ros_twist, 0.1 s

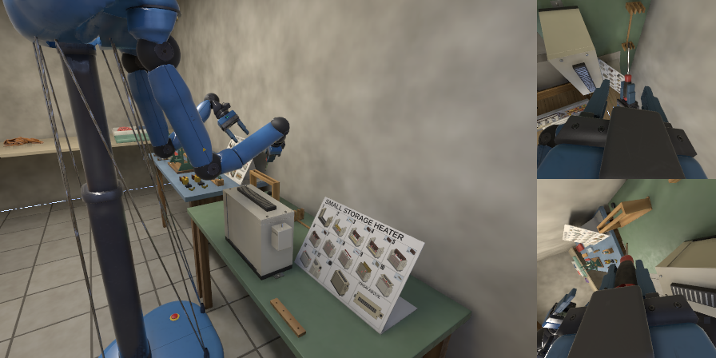R 548 -36 395, 21 69 -69, -20 -66 -72, 33. L 487 129 465, 41 -57 -71, 86 -1 51, 58. Base. Camera -97 -1101 708, 49 81 -32, 86 -51 0

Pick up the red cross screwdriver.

right_twist: {linear: {x: 0.044, y: -0.007, z: -0.020}, angular: {x: -0.53, y: -0.78, z: 0.90}}
right_gripper: {position: 0.000}
left_twist: {linear: {x: 0.000, y: 0.000, z: 0.000}, angular: {x: 0.00, y: 0.00, z: 0.00}}
left_gripper: {position: 0.058}
cmd_vel: {linear: {x: 0.000, y: 0.000}, angular: {z: 0.00}}
